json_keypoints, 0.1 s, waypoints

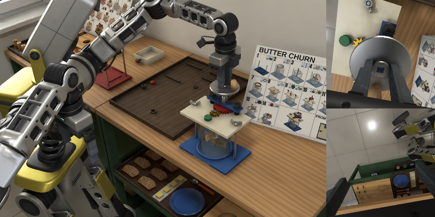R 250 -198 332, 0 0 -100, -91 41 0, 110. L 509 289 270, 0 -1 -100, 39 92 -1, 27. Base. Camera 756 -806 970, -33 75 -58, 93 35 -7
{"right": {"points": [249.8, -198.0, 451.5, 309.0, -224.8, 331.5, 190.3, -171.8, 331.6]}, "left": {"points": [508.8, 289.5, 390.5, 518.4, 310.3, 270.4, 499.9, 267.1, 270.6]}, "base": [0.0, 0.0, 0.000]}

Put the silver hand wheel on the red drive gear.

{"right": {"points": [249.5, -198.0, 451.2, 308.6, -224.8, 331.2, 189.9, -171.8, 331.3]}, "left": {"points": [508.1, 290.2, 389.7, 512.4, 298.6, 269.7, 504.5, 280.2, 269.8]}}
